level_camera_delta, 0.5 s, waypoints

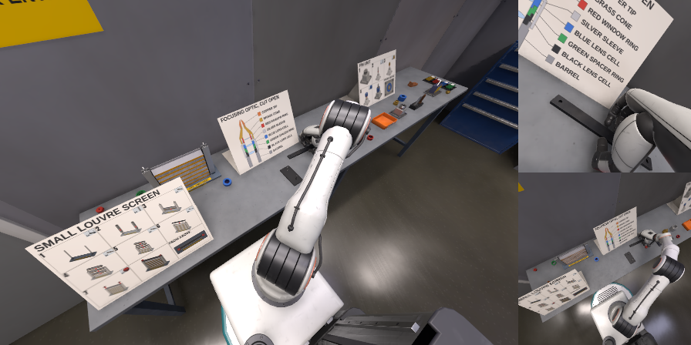R 282 780 782, 0 100 0, -52 0 86, 15, tips 25 41 155, 24 92 156, 9 62 106, -14 57 93, -30 55 85. Base. Head -34 52. Camera 778, 0 79 62, 100 0 0

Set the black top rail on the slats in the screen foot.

R503502502500500500493t500505500i501495500m500500500r500500500l500500500 B500500500
